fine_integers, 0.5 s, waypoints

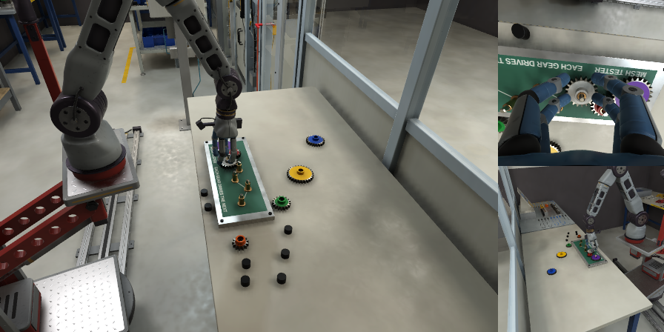R 649 -111 908, -10 1 -99, 10 100 0, 31, tips 19 -24 147, 18 23 146, -18 25 146, -18 -25 146. Base. Camera 358 -970 1548, 33 73 -60, 91 -41 0
64901,-11122,90774,-1450,-30338,-78,3107,1870,-2373,14662,1842,2334,14637,-1842,2522,14649,-1842,-2531,14638,0,0,0

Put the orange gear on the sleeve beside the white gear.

63780,-17914,94164,-1538,-30375,-63,3178,1867,-2393,14664,1842,2376,14642,-1842,2423,14667,-1842,-2436,14656,-16,-17,-1
